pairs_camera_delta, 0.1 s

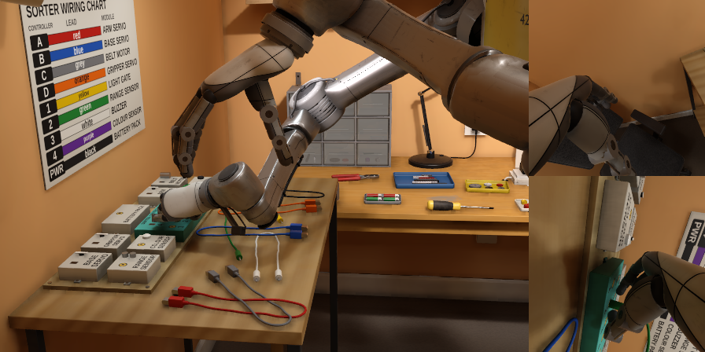R -196 92 1467, -21 23 95, -97 10 -24, 16, tips 16 29 123, 17 74 124, 7 47 80, -11 43 71. L -35 -21 806, 4 96 28, 98 -10 19, 104, tips 9 10 133, 25 -112 135, 6 -113 135, -11 -113 131. Base. Camera 545, -4 -96 -28

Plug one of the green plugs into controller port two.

R: position x=+2 y=-32 z=-25 rotation rx=+0.1 ry=+0.0 rz=+0.1 grip=-16 thumb thumb_x=+2 thumb_y=+16 thumb_z=-5 index index_x=+3 index_y=-17 index_z=-7 middle middle_x=+0 middle_y=+0 middle_z=-4 ring ring_x=+0 ring_y=+0 ring_z=-3 | L: position x=+0 y=+0 z=+0 rotation rx=+0.0 ry=+0.0 rz=+0.1 | base forward=+0 left=+0 turn_left=+0.0
